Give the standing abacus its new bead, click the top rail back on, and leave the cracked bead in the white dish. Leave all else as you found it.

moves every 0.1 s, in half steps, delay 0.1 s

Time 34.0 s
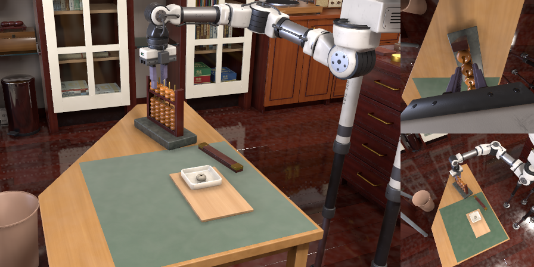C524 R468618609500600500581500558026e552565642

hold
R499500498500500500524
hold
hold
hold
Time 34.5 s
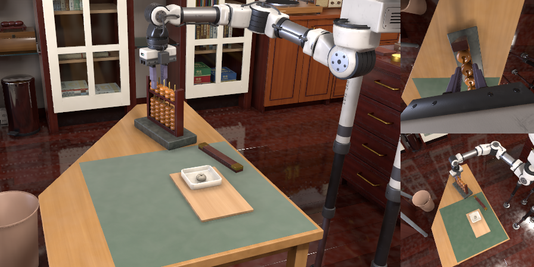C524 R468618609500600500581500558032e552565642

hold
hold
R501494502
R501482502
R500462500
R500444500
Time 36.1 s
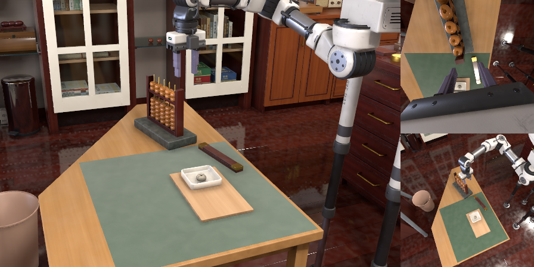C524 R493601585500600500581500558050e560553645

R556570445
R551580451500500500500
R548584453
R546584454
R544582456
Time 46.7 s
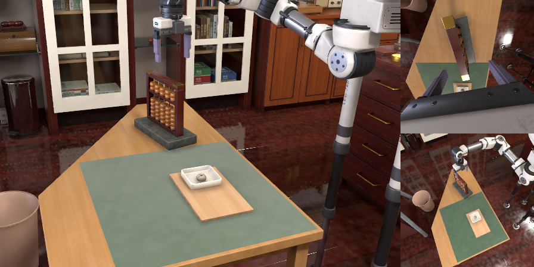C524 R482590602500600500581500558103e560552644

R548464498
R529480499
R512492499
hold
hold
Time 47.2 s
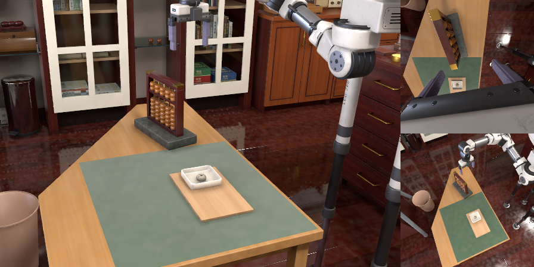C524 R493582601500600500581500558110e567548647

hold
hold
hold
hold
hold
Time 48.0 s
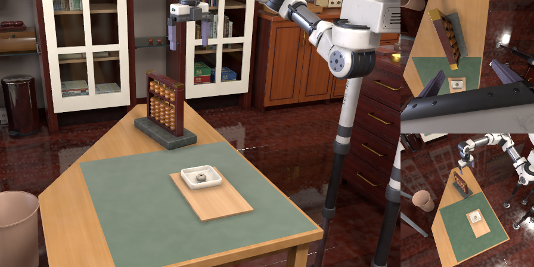C524 R493582601500600500581500558110e567548647

done
